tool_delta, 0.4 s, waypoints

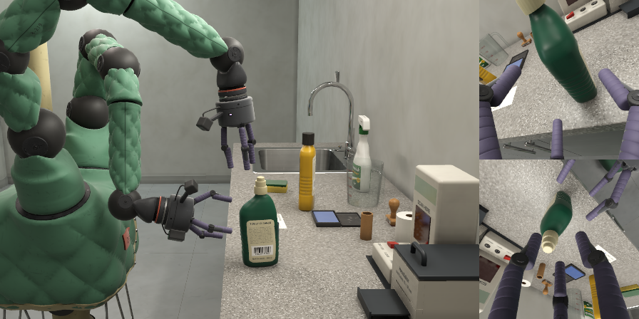R 6 253 1098, 14 99 1, -96 13 25, 48. L -30 403 1110, 96 24 15, 15 2 -99, 96. Camera 507, 0 22 98, 100 1 0

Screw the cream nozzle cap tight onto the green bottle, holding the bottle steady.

R516540478525489500500 L509484473501501499500
